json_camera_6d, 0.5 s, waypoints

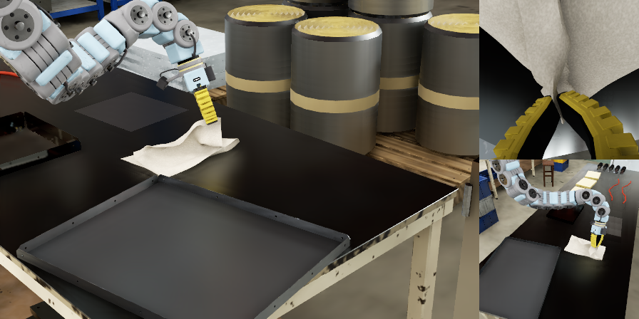R -70 -96 1799, 35 93 15, -12 -12 99, 0. Camera 729, -2 -91 -41
{"arm": {"position": [-0.070, -0.096, 1.799], "rotation": [-0.931, 0.360, -0.068, -0.118, -0.117, 0.986], "gripper": 0.000}}

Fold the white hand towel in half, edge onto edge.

{"arm": {"position": [-0.069, -0.098, 1.801], "rotation": [-0.924, 0.373, -0.086, -0.136, -0.108, 0.985], "gripper": 0.000}}
